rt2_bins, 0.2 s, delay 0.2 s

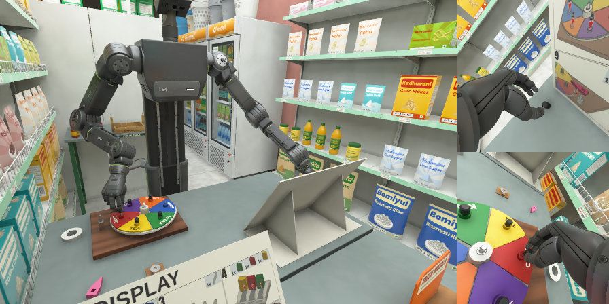R 317 -287 86, 0 0 -100, 87 -50 0, 7, tips 12 28 104, 20 48 105, 5 49 105, -8 35 50, -18 34 45. L 489 489 48, 0 0 -100, -18 -98 0, 32, tips 12 -17 104, 20 -62 105, 6 -61 105, -8 -34 55, -18 -32 50. Base. Camera 1103 -332 540, -81 49 -32, 51 86 3

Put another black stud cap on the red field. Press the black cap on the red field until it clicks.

0 128 128 128 128 128 128 255 128 128 128 128 128 128 128 128 128 128 128 128 128 128 128 128 128 128 128 128 128 155 128 128 128 128 128 128 128 128 128 128 128 128 128 128 128 128 128 128
